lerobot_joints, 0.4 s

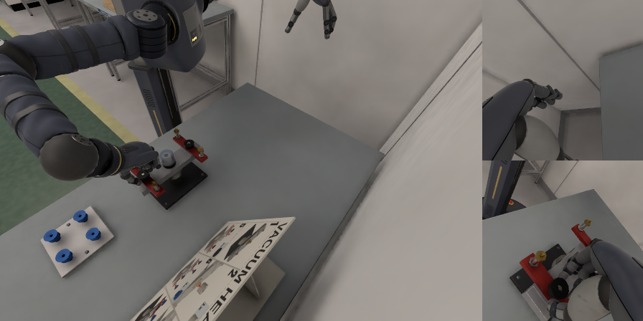R joints 77 121 -84 93 131 -98 -110, 183 -574 118, 0 0 -100, 11 99 0, 17, tips 15 25 124, 15 69 126, 6 45 69, -10 42 62, -21 40 56. L joints 111 4 -79 85 -107 98 -102, 523 -84 313, 0 0 -100, -100 0 0, 96, tips 15 12 123, 21 -106 124, 4 -106 125, -13 -107 122, -28 -104 102. Torso joints 623. Base. Camera 487 -830 587, -12 61 -78, 97 23 3
{"right_j1.pos": 76.9, "right_j2.pos": 121.0, "right_j3.pos": -83.7, "right_j4.pos": 93.3, "right_j5.pos": 130.9, "right_j6.pos": -98.3, "right_j7.pos": -110.4, "right_grip.pos": 18, "right_thumb_x.pos": 15.3, "right_thumb_y.pos": 25.0, "right_thumb_z.pos": 124.2, "right_index_x.pos": 15.0, "right_index_y.pos": 69.0, "right_index_z.pos": 125.5, "right_middle_x.pos": 6.3, "right_middle_y.pos": 45.0, "right_middle_z.pos": 69.0, "right_ring_x.pos": -10.1, "right_ring_y.pos": 42.1, "right_ring_z.pos": 62.2, "right_little_x.pos": -21.2, "right_little_y.pos": 40.4, "right_little_z.pos": 55.9, "left_j1.pos": 111.3, "left_j2.pos": 4.0, "left_j3.pos": -78.7, "left_j4.pos": 84.8, "left_j5.pos": -106.7, "left_j6.pos": 98.4, "left_j7.pos": -101.9, "left_grip.pos": 100, "left_thumb_x.pos": 15.1, "left_thumb_y.pos": 12.0, "left_thumb_z.pos": 123.1, "left_index_x.pos": 21.1, "left_index_y.pos": -105.7, "left_index_z.pos": 124.2, "left_middle_x.pos": 4.0, "left_middle_y.pos": -106.2, "left_middle_z.pos": 125.3, "left_ring_x.pos": -12.6, "left_ring_y.pos": -106.9, "left_ring_z.pos": 121.5, "left_little_x.pos": -28.1, "left_little_y.pos": -104.4, "left_little_z.pos": 102.2, "t1.pos": 622.8, "forward.pos": 0.0, "left.pos": 0.0, "turn_left.pos": 0.0}

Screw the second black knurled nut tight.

{"right_j1.pos": 76.9, "right_j2.pos": 121.0, "right_j3.pos": -83.7, "right_j4.pos": 93.3, "right_j5.pos": 130.9, "right_j6.pos": -98.3, "right_j7.pos": -110.4, "right_grip.pos": 10, "right_thumb_x.pos": -2.7, "right_thumb_y.pos": 31.5, "right_thumb_z.pos": 124.3, "right_index_x.pos": 33.5, "right_index_y.pos": 62.7, "right_index_z.pos": 125.6, "right_middle_x.pos": 6.2, "right_middle_y.pos": 45.0, "right_middle_z.pos": 69.1, "right_ring_x.pos": -10.1, "right_ring_y.pos": 42.0, "right_ring_z.pos": 62.3, "right_little_x.pos": -20.8, "right_little_y.pos": 40.5, "right_little_z.pos": 56.0, "left_j1.pos": 111.3, "left_j2.pos": 4.0, "left_j3.pos": -78.7, "left_j4.pos": 84.8, "left_j5.pos": -106.7, "left_j6.pos": 98.4, "left_j7.pos": -101.9, "left_grip.pos": 100, "left_thumb_x.pos": 15.0, "left_thumb_y.pos": 12.0, "left_thumb_z.pos": 123.1, "left_index_x.pos": 21.1, "left_index_y.pos": -105.7, "left_index_z.pos": 124.2, "left_middle_x.pos": 3.9, "left_middle_y.pos": -106.2, "left_middle_z.pos": 125.3, "left_ring_x.pos": -12.6, "left_ring_y.pos": -106.9, "left_ring_z.pos": 121.5, "left_little_x.pos": -28.2, "left_little_y.pos": -104.4, "left_little_z.pos": 102.2, "t1.pos": 622.8, "forward.pos": 0.0, "left.pos": 0.0, "turn_left.pos": 0.0}
